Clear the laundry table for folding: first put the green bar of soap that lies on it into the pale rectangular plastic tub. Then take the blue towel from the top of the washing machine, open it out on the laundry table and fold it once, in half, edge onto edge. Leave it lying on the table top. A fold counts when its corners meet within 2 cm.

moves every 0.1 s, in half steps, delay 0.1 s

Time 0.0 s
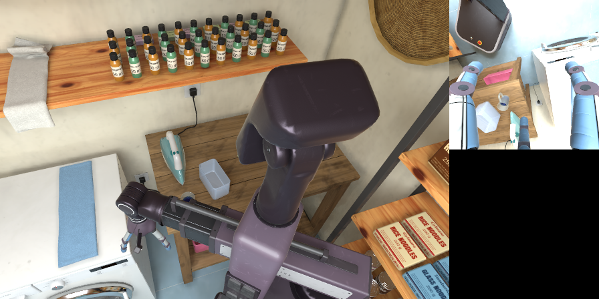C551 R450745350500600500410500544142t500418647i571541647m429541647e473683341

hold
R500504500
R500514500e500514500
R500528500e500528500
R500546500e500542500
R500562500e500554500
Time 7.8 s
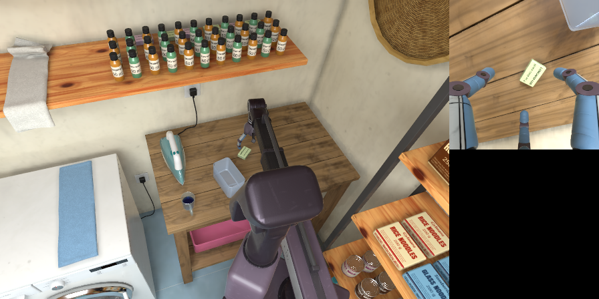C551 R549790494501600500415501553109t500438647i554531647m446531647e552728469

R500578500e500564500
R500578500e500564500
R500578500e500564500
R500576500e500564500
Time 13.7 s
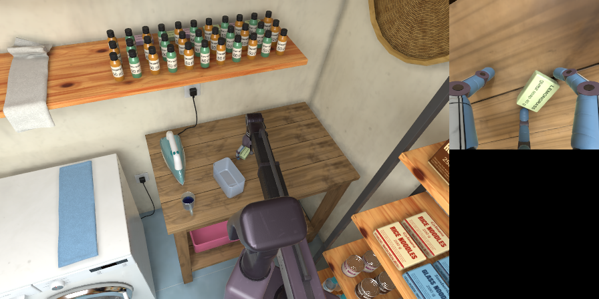C551 R549810494501600500415501553104t500437647i554531646m452528647e552749469

Ri491495501m509495500
hold
Ri491495501m508495500
Ri491495500m508495499
Ri491495500m507496500
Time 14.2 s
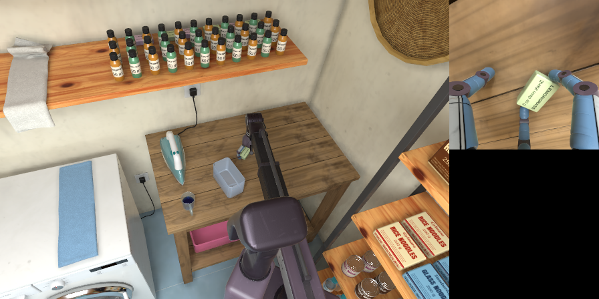C551 R549810494501600500415501553093t500437647i546527647m459524647e552749469

Ri491495499m508496499
Ri491496499m509497499
Rm510498499
Rm511500498
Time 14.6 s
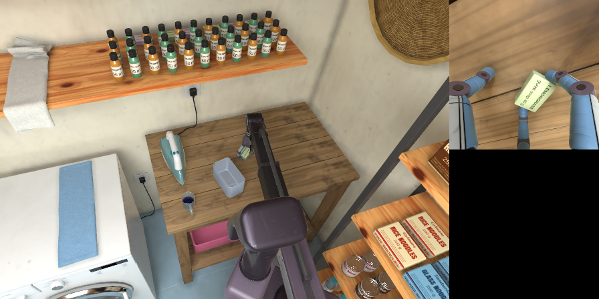C551 R549810494501600500415501553087t500437647i543523647m461520647e552749469

Rm512501498
hold
hold
R500496500
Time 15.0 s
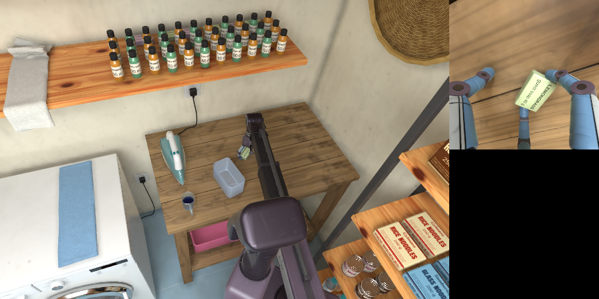C551 R549810494501600500415501553087t500437647i544522647m463522647e552749469

R500486500e501486502
R500470500e501470502
R500450500e501456502
R500432500e500444500
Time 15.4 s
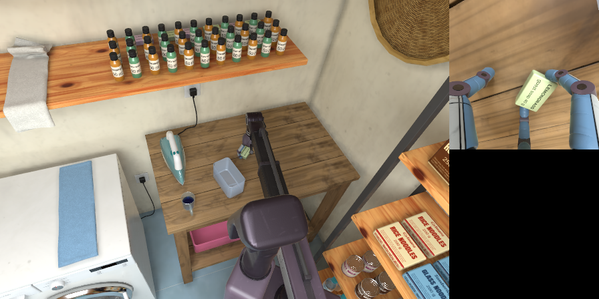C551 R549807494501600500415501553088t500437647i544522647m463522647e552745469

R500424500e500438500
R500422500e500436500
R500422500e500436500
R500420500e500436500
